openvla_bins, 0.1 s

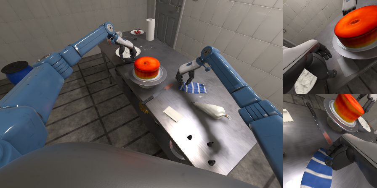R 347 -90 909, 14 69 71, -93 -15 33, 20, tips 21 46 176, 30 87 178, 6 87 178, -18 88 172, -39 91 155. L -113 -298 961, 1 67 75, -91 31 -27, 60, tips 21 -26 177, 30 -107 178, 6 -107 178, -18 -108 172, -39 -110 155. Camera 653, 0 -66 -75

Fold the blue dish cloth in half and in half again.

128 126 126 128 128 128 38 128 128 128 128 128 128 128 128 128 128 128 128 128 128 128 128 128 128 128 128 128 112 128 128 128 128 128 128 128 128 128 128 128 128 128 128 128
